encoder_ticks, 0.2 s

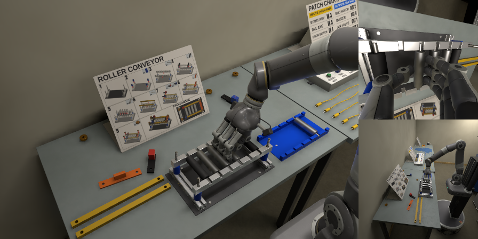R joints 24 7 17 126 9 63 -133, 455 48 902, -1 39 -92, -2 92 39, 20, tips 0 -21 175, 30 22 177, 0 23 178, -30 23 178. Torso joints 630. Base. Camera -20 523 1635, 64 -38 -67, -52 -85 -1
2327,2131,2240,3480,2147,2764,539,20,0,-21,175,30,22,177,0,23,178,-30,23,178,630,0,0,2048

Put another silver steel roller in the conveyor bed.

2327,2130,2239,3480,2146,2765,538,20,0,-23,175,30,23,177,0,23,178,-30,23,178,630,0,0,2048
